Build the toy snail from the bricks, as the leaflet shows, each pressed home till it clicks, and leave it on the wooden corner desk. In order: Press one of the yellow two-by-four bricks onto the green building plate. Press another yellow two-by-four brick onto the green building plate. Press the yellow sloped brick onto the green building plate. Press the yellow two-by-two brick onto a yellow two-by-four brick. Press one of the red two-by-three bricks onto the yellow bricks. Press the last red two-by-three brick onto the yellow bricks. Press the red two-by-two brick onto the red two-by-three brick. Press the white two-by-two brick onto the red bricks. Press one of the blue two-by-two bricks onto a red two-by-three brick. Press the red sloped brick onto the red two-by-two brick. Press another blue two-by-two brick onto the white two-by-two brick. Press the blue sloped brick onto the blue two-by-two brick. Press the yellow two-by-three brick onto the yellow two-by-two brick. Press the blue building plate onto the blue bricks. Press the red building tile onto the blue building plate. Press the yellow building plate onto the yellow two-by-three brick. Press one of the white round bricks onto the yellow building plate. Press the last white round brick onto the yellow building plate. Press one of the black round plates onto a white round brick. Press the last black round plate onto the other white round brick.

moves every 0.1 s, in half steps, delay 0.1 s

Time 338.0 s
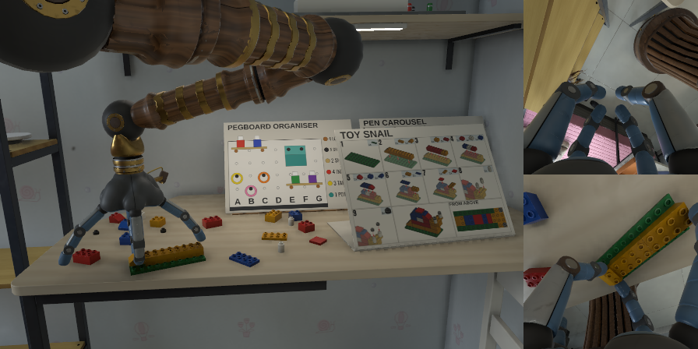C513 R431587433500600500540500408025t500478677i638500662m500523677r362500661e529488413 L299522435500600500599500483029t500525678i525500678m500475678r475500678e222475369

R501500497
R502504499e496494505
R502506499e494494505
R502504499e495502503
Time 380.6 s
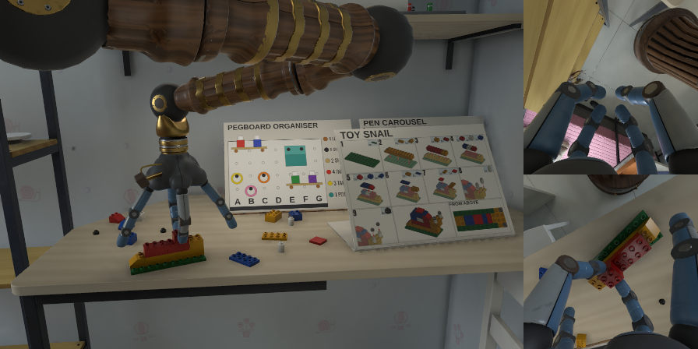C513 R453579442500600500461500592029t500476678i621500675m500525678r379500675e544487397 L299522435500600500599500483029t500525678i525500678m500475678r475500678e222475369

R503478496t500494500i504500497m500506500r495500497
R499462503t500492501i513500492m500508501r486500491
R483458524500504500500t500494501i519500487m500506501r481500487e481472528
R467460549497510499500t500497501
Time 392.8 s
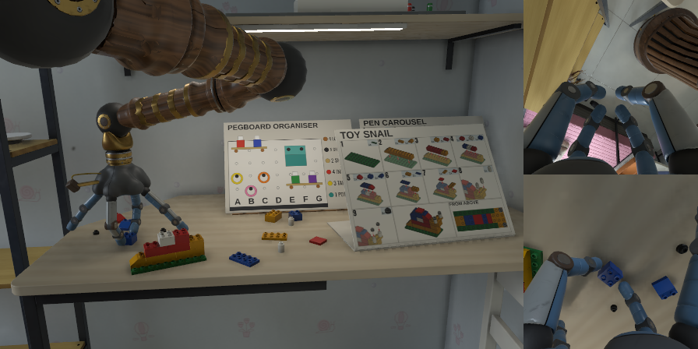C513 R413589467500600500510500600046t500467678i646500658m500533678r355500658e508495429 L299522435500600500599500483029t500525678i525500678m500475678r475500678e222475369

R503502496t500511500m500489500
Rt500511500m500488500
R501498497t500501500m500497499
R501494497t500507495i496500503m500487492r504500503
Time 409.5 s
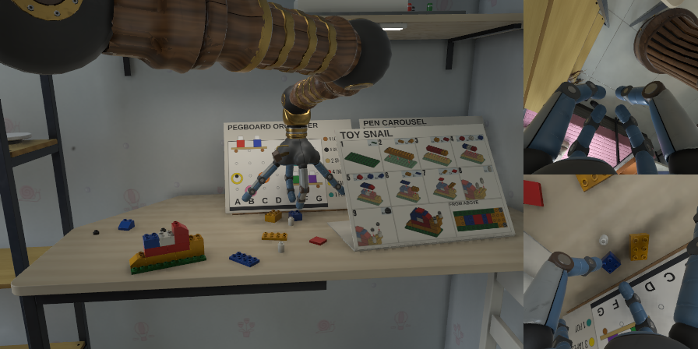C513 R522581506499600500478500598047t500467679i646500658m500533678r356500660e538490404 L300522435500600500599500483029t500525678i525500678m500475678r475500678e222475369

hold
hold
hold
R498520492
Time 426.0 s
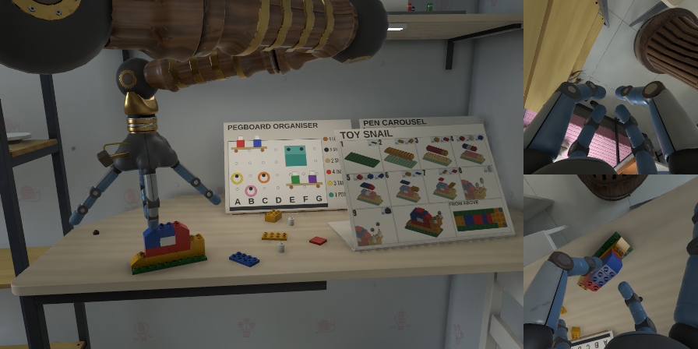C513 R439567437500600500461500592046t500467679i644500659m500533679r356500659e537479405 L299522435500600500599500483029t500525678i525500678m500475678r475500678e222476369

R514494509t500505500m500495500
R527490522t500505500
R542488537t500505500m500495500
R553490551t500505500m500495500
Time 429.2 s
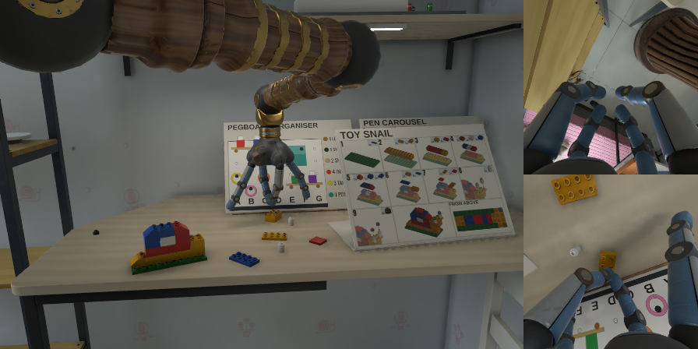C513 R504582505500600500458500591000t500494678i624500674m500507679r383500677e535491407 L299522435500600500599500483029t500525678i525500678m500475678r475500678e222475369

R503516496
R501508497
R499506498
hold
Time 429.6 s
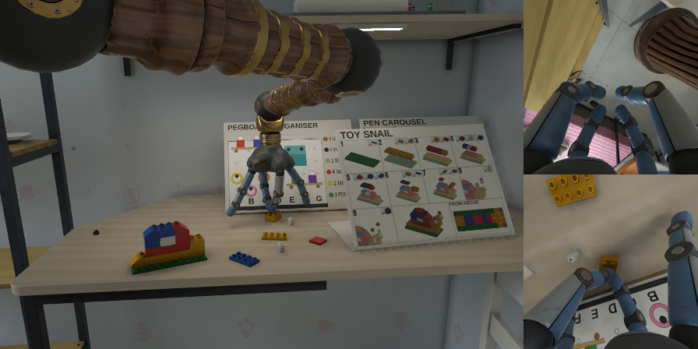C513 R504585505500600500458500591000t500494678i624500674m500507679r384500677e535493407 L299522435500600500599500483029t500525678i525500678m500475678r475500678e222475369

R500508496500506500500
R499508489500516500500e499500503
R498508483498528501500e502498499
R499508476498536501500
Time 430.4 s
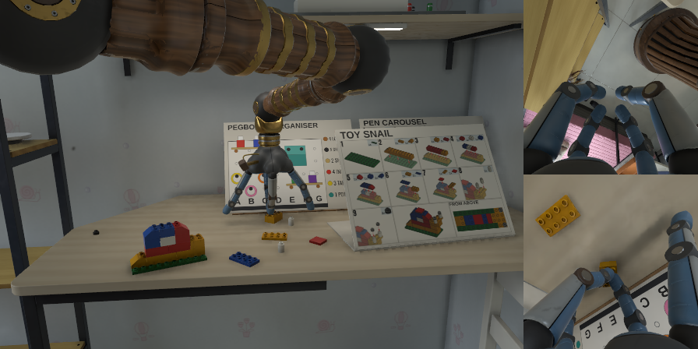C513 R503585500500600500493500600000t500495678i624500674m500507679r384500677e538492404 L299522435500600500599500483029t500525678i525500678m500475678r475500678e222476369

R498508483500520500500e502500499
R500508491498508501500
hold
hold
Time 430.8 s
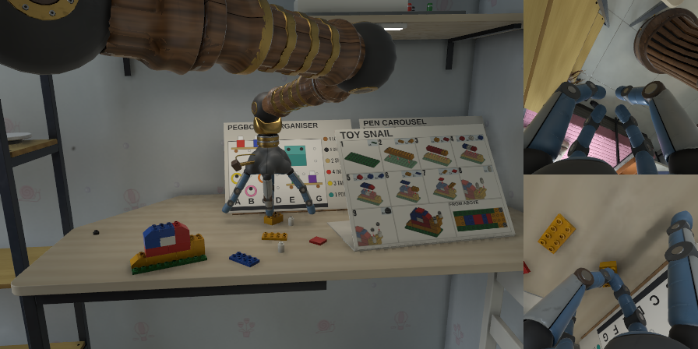C513 R503585498501600501509499600000t500495678i624500674m500507679r384500677e539492402 L299522435500600500599500483029t500525678i525500678m500475678r475500678e222476369

R502504495t500519487i504500498m500470478r497500499
R502502495t500507493i513500491m500485488r486500492
R500500496t500493499i519500486m500503498r480500488
R500498496t500489501i514500490m500510500r475500483
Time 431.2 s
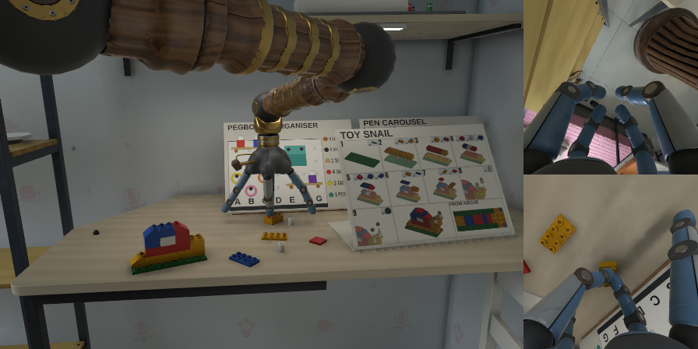C513 R503585498500600500509500600000t500494678i628500672m500507678r380500675e539492402 L299522435500600500599500483029t500525678i525500678m500475678r475500678e222476369

R499488498i508500493r482500487
R499476498t500494502i506500495
R499468498
R501468497
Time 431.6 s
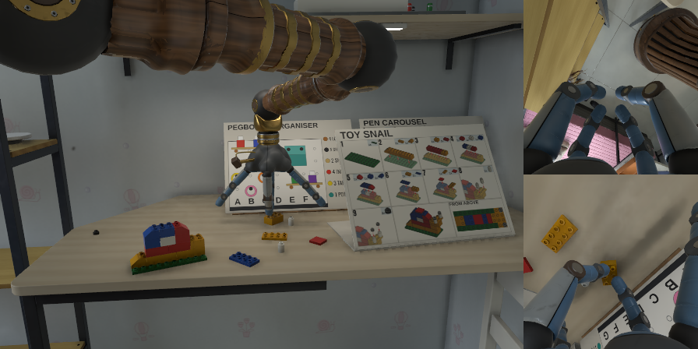C513 R503583498500600500509500600013t500483679i643500660m500516678r355500659e540491402 L300522435500600500599500483029t500525678i525500678m500475678r475500678e222476369

R501478497
hold
hold
hold
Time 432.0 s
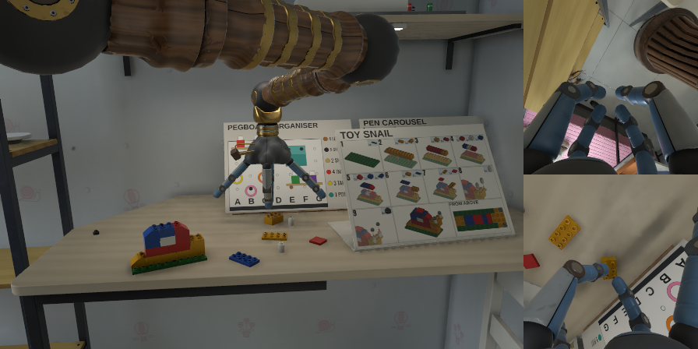C513 R503578497500600500509500600014t500483679i646500658m500517678r355500658e540488401 L299522435500600500599500483029t500525678i525500678m500475678r475500678e222476369

R501492497500492500500t500495500m500506501
R503486496502480499500t500489500m500511501e500490500
R503488496504468498500t500485500m500515500e498488505
R503494496503456496500e500494500
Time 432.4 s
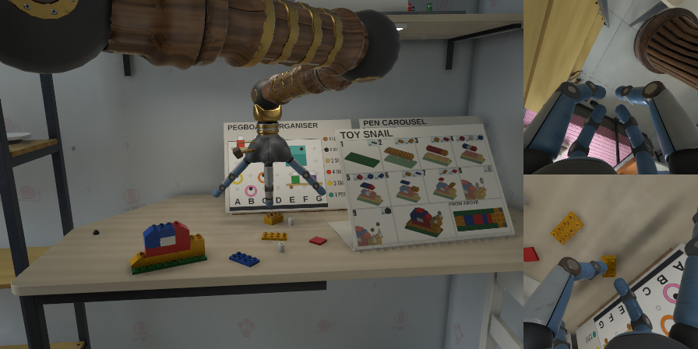C513 R503577497501600501498499600029t500475679i646500658m500524679r355500658e540487401 L299522435500600500599500483029t500525678i525500678m500475678r475500678e222476369

R503498496503448496500
R505498497503444496500
R505502497500440496500e497500504
R504506495502442495500
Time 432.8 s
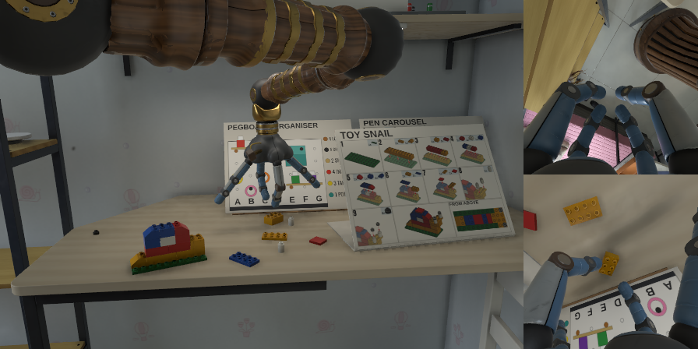C513 R504577497503600503458498591046t500467679i646500658m500533679r355500658e541487400 L299522435500600500599500483029t500525678i525500678m500475678r475500678e222476369

R503514496502452495500e497502504
R503522496500464496500e496506505
R501520497501480497500e496510505
R501518497500492500500
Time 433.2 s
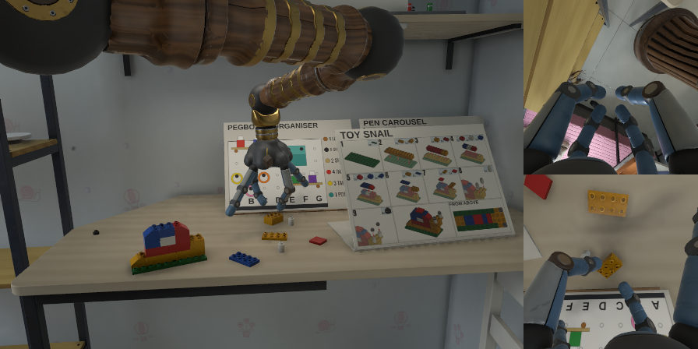C513 R504580497505600505431500572047t500467679i646500658m500533679r355500658e541486400 L299522435500600500599500483029t500525678i525500678m500475678r475500678e222476369

R501510497
hold
hold
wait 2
R499518498
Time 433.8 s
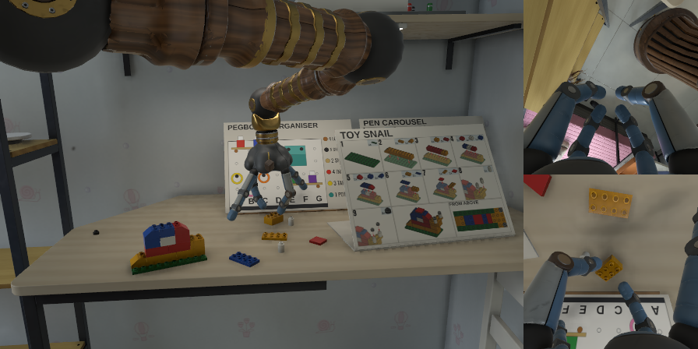C513 R504582497505600505428500570047t500467679i646500658m500533679r355500658e541488400 L299522435500600500599500483029t500525678i525500678m500475678r475500678e222475369

R499536498
R499536498
R502522499
hold
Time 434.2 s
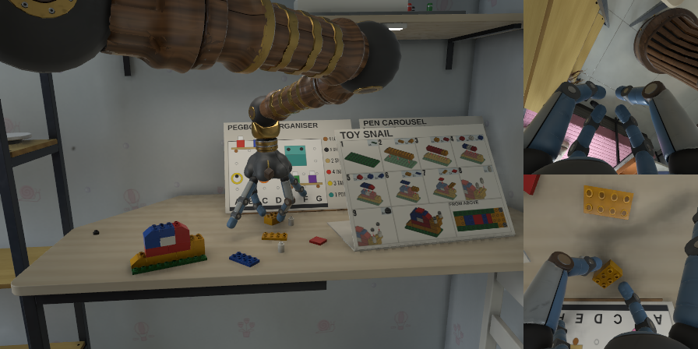C513 R504588497505600504428500570047t500467679i646500658m500533679r355500658e540492400 L299522435500600500599500483029t500525678i525500678m500475678r475500678e222475369

R501500497
hold
hold
Rt500503500m500498500
R501500497t500509500m500492500
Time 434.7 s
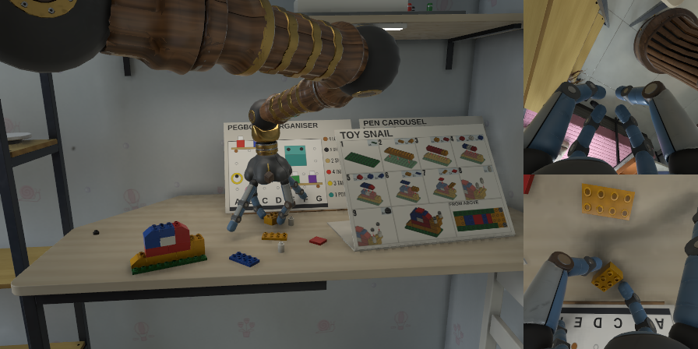C513 R504590497505600505429500570047t500467679i646500658m500533679r355500658e540493400 L299522435500600500599500483029t500525678i525500678m500475678r475500678e222475369

R501502497t500513500m500488500
Rt500513500m500488500
Rt500504498m500495498
R501496497t500510493i497500502m500484491r504500504
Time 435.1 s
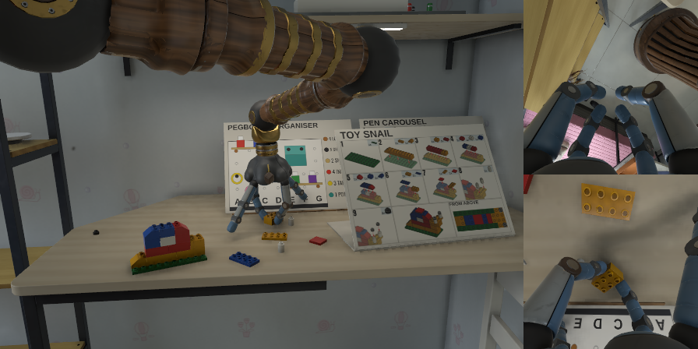C513 R504590497505600505429500570027t500477680i646500658m500525680r355500658e540493400 L299522435500600500599500483029t500525678i525500678m500475678r475500678e222475369

R501492497t500518488i493500506m500473483r508500506e496494506
R499482498t500521487i492500506m500470481r508500506e499486503
R498466496i492500506m500470480r508500506e501484502
R496452493t500521487i492500506m500469480r508500506e501476502
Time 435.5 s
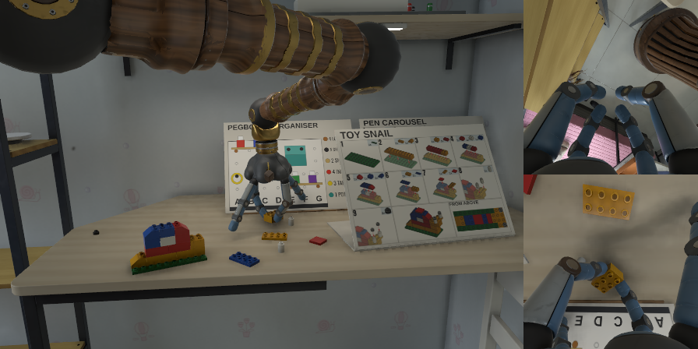C513 R504588497505600505429500570025t500478678i640500662m500523678r362500664e540491400 L300522435500600500599500483029t500525678i525500678m500475678r475500678e222476369

R489436483500504500500i492500505r508500505e506464495
R477428469500508500500i492500505r508500505e509460491
R461436450500510500500i492500505r508500505e512464485 Le502500508
R447446437500514500500i492500505r508500505e511466483
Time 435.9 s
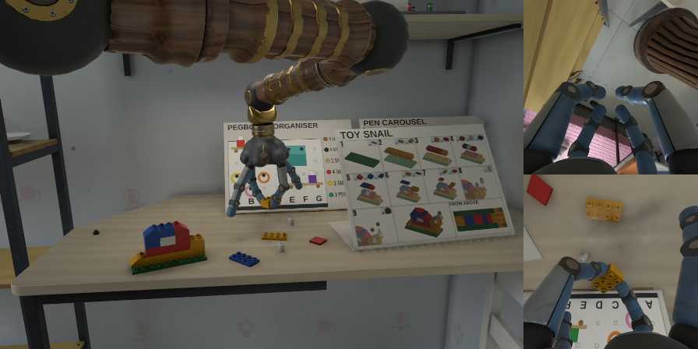C513 R501575494505600505431500572025t500479678i630500669m500523678r371500670e543483398 L300522435500600500599500483029t500525678i525500678m500475678r475500678e222476369

R438462428498516501500i491500505r509500505e509476486
R437472425498516501500i492500504e509484486
R436482423498516501500e506488490
R436490423496516502500i496500502r503500501e501492497
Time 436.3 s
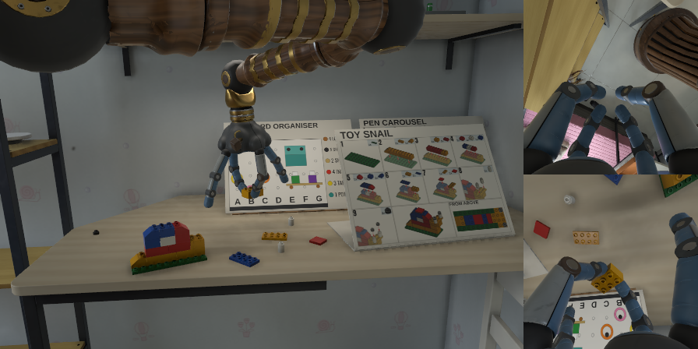C513 R488566479506600505440500580025t500479678i620500675m500523678r381500676e546476393 L299521435500600500599500483029t500525678i525500678m500475678r475500678e222475369

R436492423496518502500e503492496
R437494420498518501500e500494500
R436496418498516501500e499498503
R437500422499516503500e496504506
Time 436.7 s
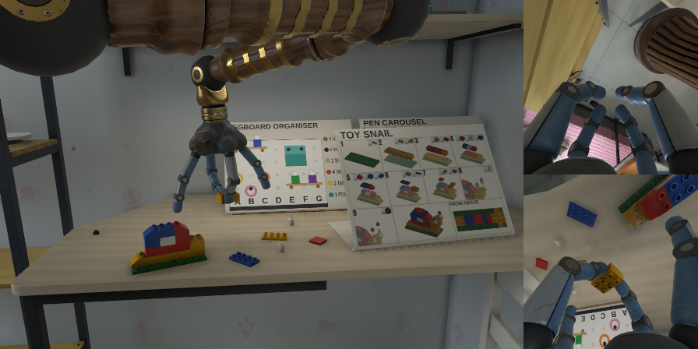C513 R474564462507600504451500587025t500479678i616500677m500523678r384500677e547474392 L299522435500600500599500483029t500525678i525500678m500475678r475500678e222476369

R448508434498514501500
R463512449498510501500
R478518471496506502500
R494520488
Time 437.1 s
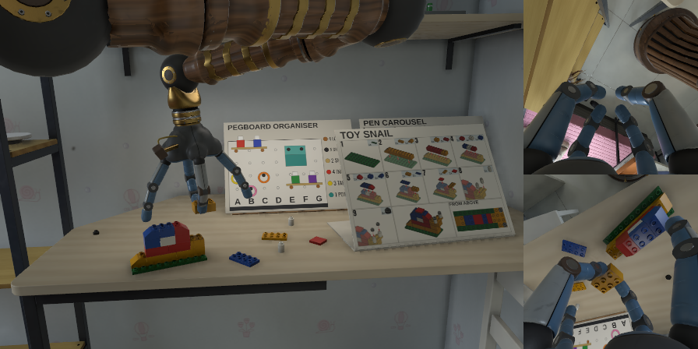C513 R463565449507600504460499591025t500479678i616500677m500523678r384500677e546475393 L299522435500600500599500483029t500525678i525500678m500475678r475500678e222476369

R500512496
hold
hold
Ri505500496m501469480r495500496
Ri506500496r493500496
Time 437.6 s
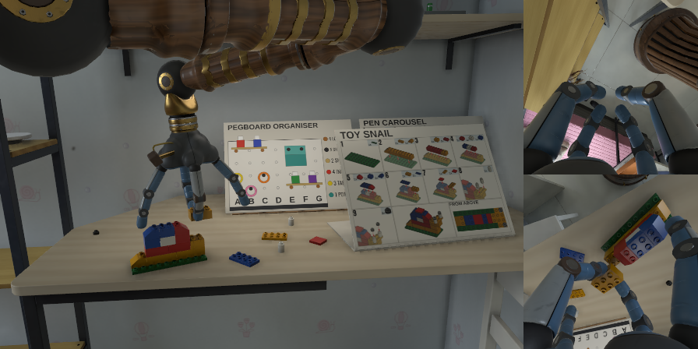C513 R461568446507600502461501592025t500479678i616500677m500523678r384500677e545477394 L299522435500600500599500483029t500525678i525500678m500475678r475500678e222476369

Ri508500495r491500495
Ri511500494m500469480r489500494
Ri510500494r491500494
Ri509500494r492500495
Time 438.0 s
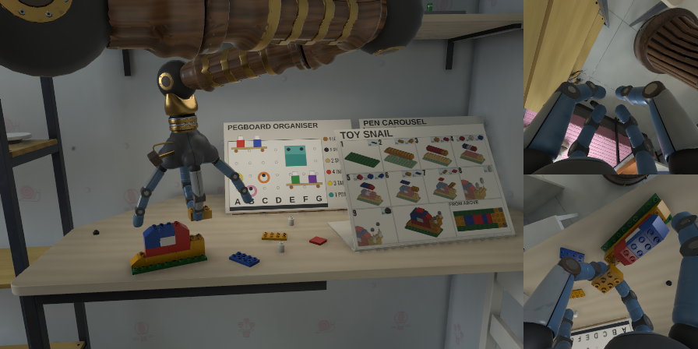C513 R461568446506600502461501592025t500479678i625500672m500523678r374500671e545477394 L299522435500600500599500483029t500525678i525500678m500475678r475500678e222476369

Ri508500494r493500494
Ri508500494r493500494
hold
hold
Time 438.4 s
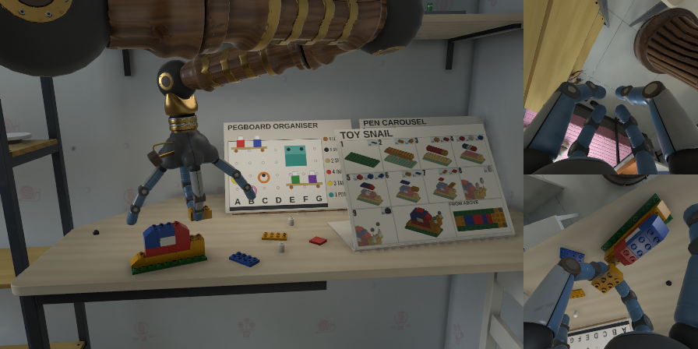C513 R461568446506600502461501592025t500479678i636500664m500523678r365500664e545477394 L299522435500600500599500483029t500525678i525500678m500475678r475500678e222476369

R498518496
R497536495e496520509
R498538496502498499500e497520508
R501530497e499518503
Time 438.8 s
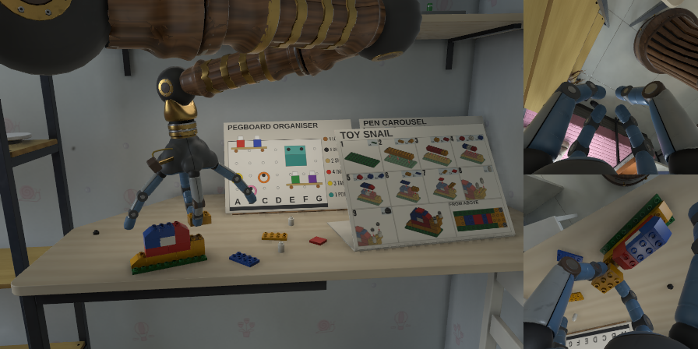C513 R460572446507600502461501592025t500479678i638500662m500523678r362500662e545480395 L299522435500600500599500483029t500525678i525500678m500475678r475500678e222475369

R500522496e497516504
R501510497e501504502
R501504497
hold
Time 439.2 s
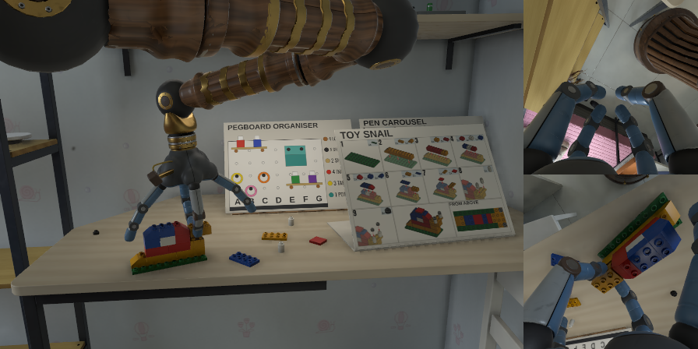C513 R460577446507600503460500592025t500479678i638500662m500523678r362500662e545482396 L299522435500600500599500483029t500525678i525500678m500475678r475500678e222476369

hold
R502500499
hold
R501502497
R500504496
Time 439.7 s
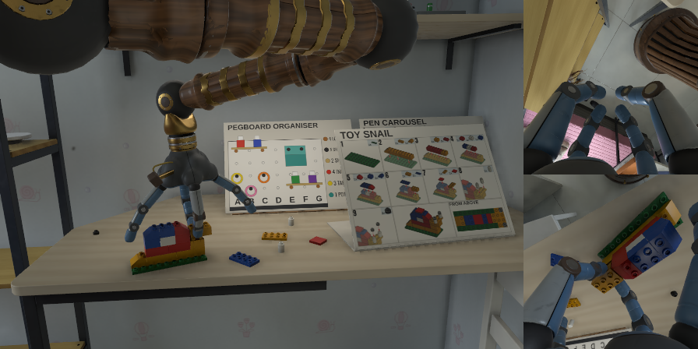C513 R460578446507600503460500592025t500479678i638500662m500523678r362500662e544482396 L299522435500600500599500483029t500525678i525500678m500475678r475500678e222476369

R500504496
R501506497
R501512497
R501518497
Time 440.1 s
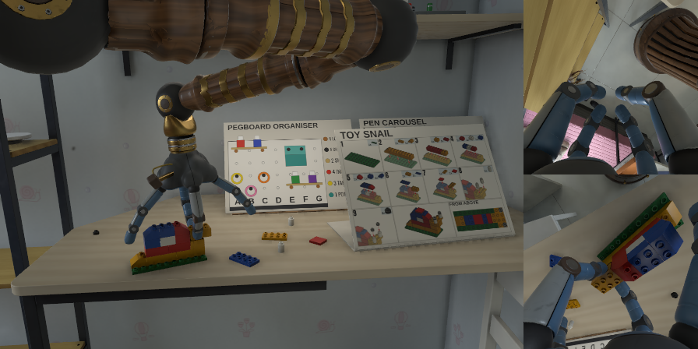C513 R460579446507600503460500592024t500479678i638500662m500523678r362500662e544483396 L299522435500600500599500483029t500525678i525500678m500475678r475500678e222476369

R502522499
R502524499
R502524499499500503500i502500498r498500499
hold
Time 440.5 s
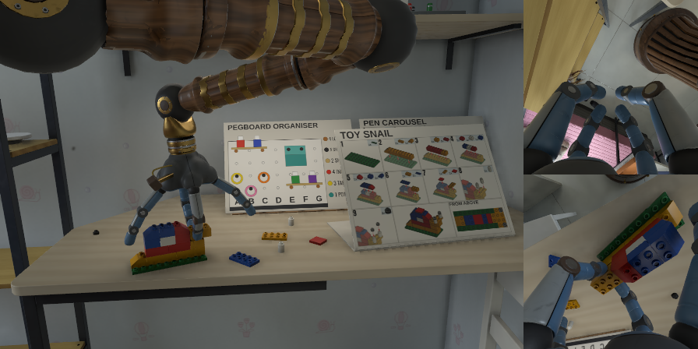C513 R460579446507600503460500592024t500478677i639500662m499522676r362500662e544484396 L299522435500600500599500483029t500525678i525500678m500475678r475500678e222476369

hold
hold
R503512496
R503502496
R503496496
